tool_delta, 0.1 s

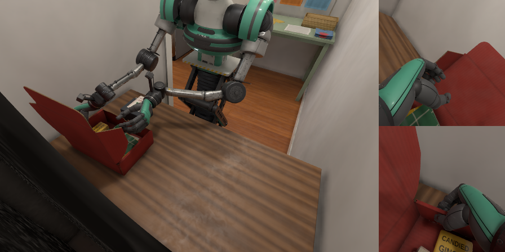R -475 623 600, -21 86 -46, -91 -1 40, 4, tips 16 33 124, 21 52 126, 4 53 126, -13 51 122, -28 49 109. L -235 490 512, -87 16 -47, -48 1 88, 35, tips 15 -22 124, 21 -72 125, 4 -72 125, -12 -72 121, -28 -74 109. Base. Camera 694, 3 70 71, 100 -4 0

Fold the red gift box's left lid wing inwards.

R498501504500499501496t500532486i498481491m500498499r501498499l501497499 L505469481504499500501t499500500i500500500m500500500r500500500l500500500 B500500500
